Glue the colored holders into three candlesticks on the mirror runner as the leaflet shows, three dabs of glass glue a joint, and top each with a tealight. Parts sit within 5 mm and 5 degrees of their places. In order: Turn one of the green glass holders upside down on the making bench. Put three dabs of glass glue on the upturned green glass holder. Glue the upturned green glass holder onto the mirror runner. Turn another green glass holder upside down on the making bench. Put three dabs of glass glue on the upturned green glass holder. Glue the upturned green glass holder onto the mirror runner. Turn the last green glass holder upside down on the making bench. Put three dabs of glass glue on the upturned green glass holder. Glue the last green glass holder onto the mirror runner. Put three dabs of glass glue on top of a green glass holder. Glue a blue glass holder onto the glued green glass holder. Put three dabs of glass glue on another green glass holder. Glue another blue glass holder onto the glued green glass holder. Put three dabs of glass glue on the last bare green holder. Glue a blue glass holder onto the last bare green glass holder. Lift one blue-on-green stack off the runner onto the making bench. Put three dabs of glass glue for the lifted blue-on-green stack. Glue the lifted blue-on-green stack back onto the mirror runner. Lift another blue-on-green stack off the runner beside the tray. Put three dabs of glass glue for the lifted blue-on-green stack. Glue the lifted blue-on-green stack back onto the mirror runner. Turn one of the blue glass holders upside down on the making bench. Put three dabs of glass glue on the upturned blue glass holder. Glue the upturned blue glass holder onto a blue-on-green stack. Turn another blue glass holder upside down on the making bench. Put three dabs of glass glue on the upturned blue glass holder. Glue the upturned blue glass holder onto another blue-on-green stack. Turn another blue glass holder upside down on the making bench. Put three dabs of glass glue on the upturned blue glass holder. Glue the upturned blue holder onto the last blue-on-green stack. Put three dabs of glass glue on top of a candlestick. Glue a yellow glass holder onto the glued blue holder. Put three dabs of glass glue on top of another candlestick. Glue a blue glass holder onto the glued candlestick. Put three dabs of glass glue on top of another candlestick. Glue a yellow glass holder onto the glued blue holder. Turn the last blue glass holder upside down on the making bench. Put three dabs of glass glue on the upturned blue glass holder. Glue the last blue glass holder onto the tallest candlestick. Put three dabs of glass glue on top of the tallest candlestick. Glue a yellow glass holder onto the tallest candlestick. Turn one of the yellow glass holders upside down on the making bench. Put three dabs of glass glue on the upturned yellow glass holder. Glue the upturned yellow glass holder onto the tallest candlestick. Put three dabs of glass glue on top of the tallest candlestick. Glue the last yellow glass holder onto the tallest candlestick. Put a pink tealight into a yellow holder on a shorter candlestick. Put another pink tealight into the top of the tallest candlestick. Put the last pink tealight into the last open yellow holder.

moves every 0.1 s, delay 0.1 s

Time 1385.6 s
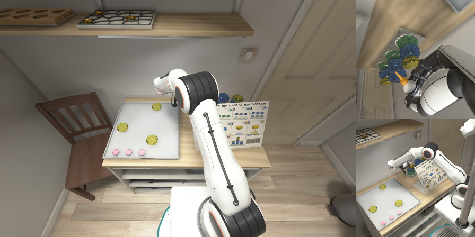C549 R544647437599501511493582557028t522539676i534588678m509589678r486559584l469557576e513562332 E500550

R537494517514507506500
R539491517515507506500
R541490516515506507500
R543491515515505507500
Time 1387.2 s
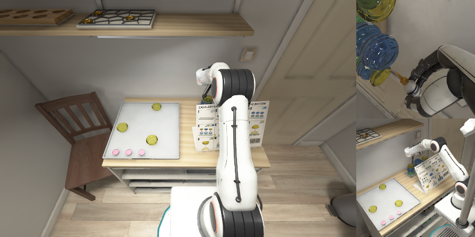C549 R596648452595531492498529596028t522539676i534588678m509589678r486559584l469557576e539561337 E500550

R498509497
R498505497
R499502498
hold
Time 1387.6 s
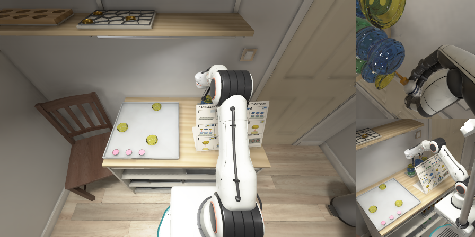C549 R595651452595530492498529596028t522539676i534588678m509589678r486559584l469557576e538563338 E500550

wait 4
R499498498
hold
R500499498
hold
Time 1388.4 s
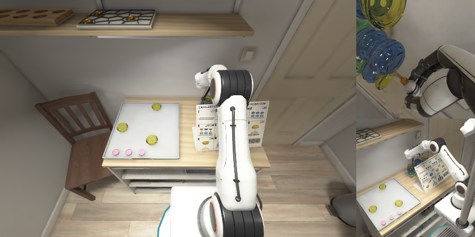C549 R595651451595530492498529596028t522539676i534588678m509589678r486559584l469557576e538562338 E500550

hold
Rt499507499m500496499
R500499499t500511498i499495499m499494498r500501499l500501499
Rt500513497i499494498r500501498l500501498
Rt501513497m499493497r500501497l500501497
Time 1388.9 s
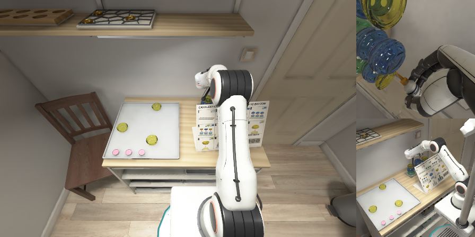C549 R595651451595530492498530596027t521540676i534588678m509589678r486559583l469558576e538563338 E500550

hold
Ri499494499r499501498
hold
hold
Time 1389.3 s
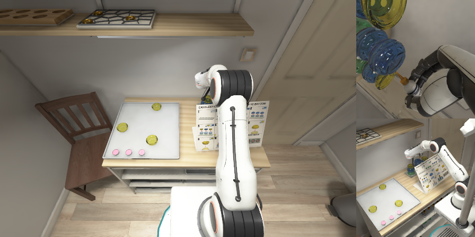C549 R595651451595530492498530596027t521540676i534588678m508589678r486560580l469559573e538563338 E500550

R500500499
R500502499
R500503499
R499502498
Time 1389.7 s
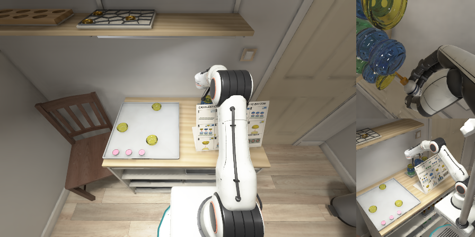C549 R595652451595530492498530596027t521540676i534588678m508588678r485561580l469559573e538563338 E500550

R498501498
hold
hold
hold
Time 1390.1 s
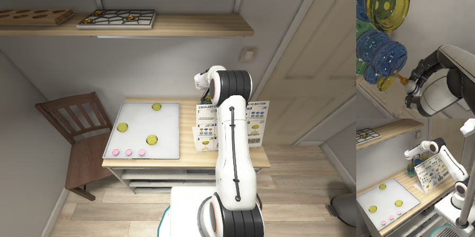C549 R594653451595530492498529596027t521540676i534587678m508588678r485561580l469559573e538563339 E500550

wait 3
R501498499t500511498i500495499m500495499r500501499l500501499
R502496500t500509498
R501494501t500508499i500496499m500496499
R499494503t500507499l501500500
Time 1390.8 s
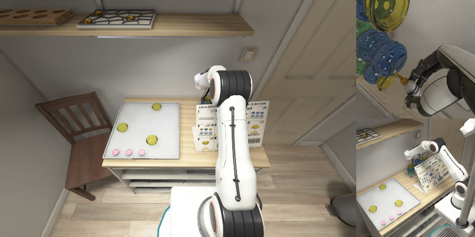C549 R594653451595530492498530596027t521540676i534588679m508589678r485561579l468560572e538563339 E500550

R494498505i499497499m500496498
R490501507500501500500t500507498r500499501l501499501
R491502506m500497498l501499502
R495501504m500497499r500499502
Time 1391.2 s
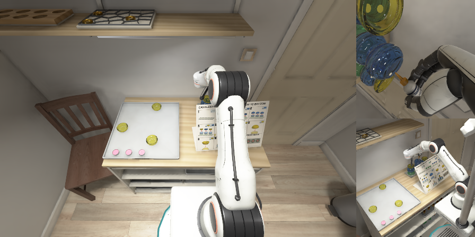C549 R592652454595531492499530595028t521539677i534587678m509589678r486561580l469559572e537565340 E500550

R498500501t500506499
Rr500500501l501499501
Rr500500501
hold
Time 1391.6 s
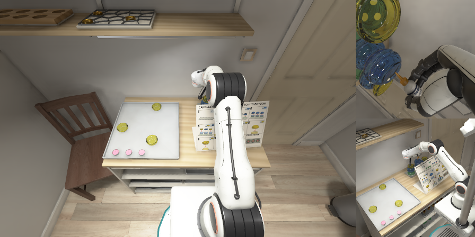C549 R590652455595530491499530595028t521539677i534588678m509589678r486560582l469558574e536566341 E500550

Rt501508499r500499501l501500501
Rt501512498i499495499m500494498
Rt501514497i499494498r500501498l500501499
Rt501514496i499492497m500492497l500501498
Ri499492498r500501497l500501498
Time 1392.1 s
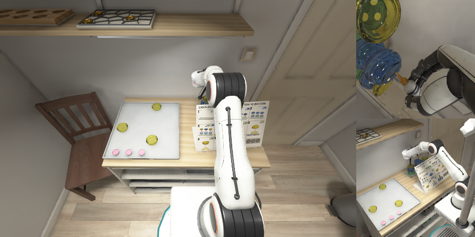C549 R590652455595530491499530595027t521540677i534588678m509589678r486560582l469558574e536566341 E500550

hold
hold
hold
R500499500
R499500500
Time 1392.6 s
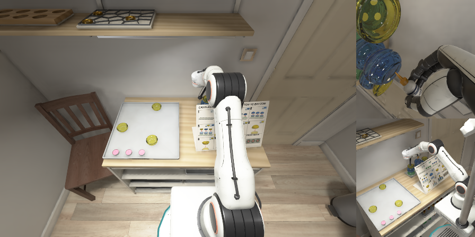C549 R590652455595530491499530595027t521540676i534587679m509589678r486561580l469559573e536566341 E500550

R498501499
R497501499
R498500499
hold
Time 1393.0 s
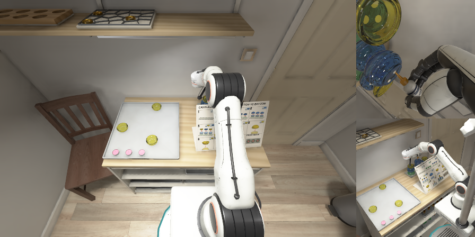C549 R589653455595530491499530595027t521540676i534587679m509589678r486561580l469559573e536567341 E500550

R500499499
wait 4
R501497499t502512498i499494498m499493498r499501499l500501499
R502495499t502511498i499495498m499494498
R506494500t502510498m499495498
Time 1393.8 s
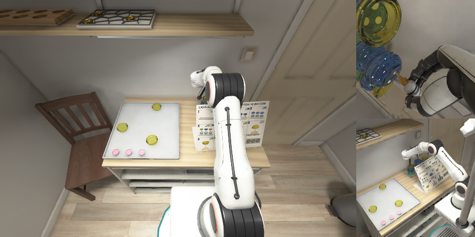C549 R589653455595530491499530595027t521540677i534587679m509588678r486561580l469559573e535567341 E500550

R509495501t501509498i499496499
R513497502l501499501
R514500503t500508498m500497499r500500501
R512501503r500499502l501499502
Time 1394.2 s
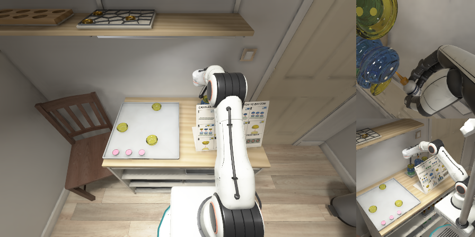C549 R593651456595530491499530595027t522539677i534587678m508588678r485561579l468560572e537567341 E500550

R508500502501499500500
Rt500508499
R501499499i500496499r500500501l501499501
hold
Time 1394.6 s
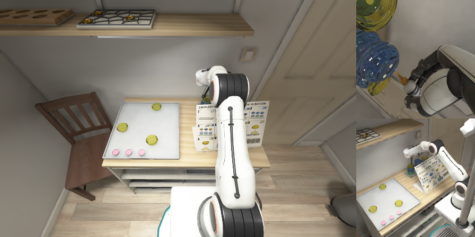C549 R596652458595531492499529596027t522539677i534587678m508588678r485560581l469559574e539568342 E500550

hold
Rt500509498m500496499r500499501l501500501
Rt501513497i499494498m500494498l501500500
Rt501515496i499493498m500493497r500501498l500501499
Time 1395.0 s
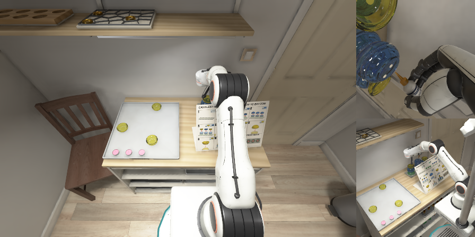C549 R596652458595530492498529596027t521539677i534587678m508588678r486560583l469558575e539568342 E500550

Rl500501498
Rr500501497l500501498
hold
hold
R499500499
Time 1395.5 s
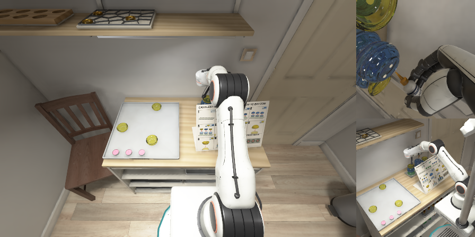C549 R596652458595530492498529596026t522540677i535587678m509588678r486561580l469559573e539568342 E500550

R498500498
R498501498
R498501499
R498501499
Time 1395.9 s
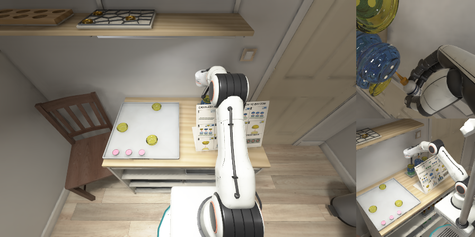C549 R595653457595530492498529596026t522540677i535587678m509588678r486561580l469559573e538568342 E500550

hold
hold
R500499499
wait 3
R500496499t501512497m500494498r500501499
R500492499t501511497i499494498m500495498
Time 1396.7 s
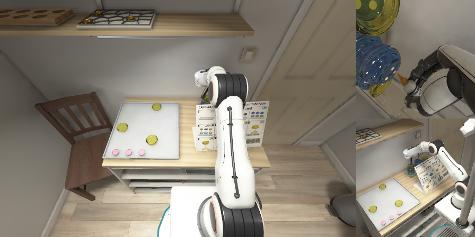C549 R595653457595530492498529596026t522540677i535587678m509588678r486561580l469559573e538568342 E500550

R500485499t501510498i499495499
R499481498499500500500t500509499m500496499
R493480497498499499500i499496499r499500500
R484485495497498498500t500508498r500500501l501500501
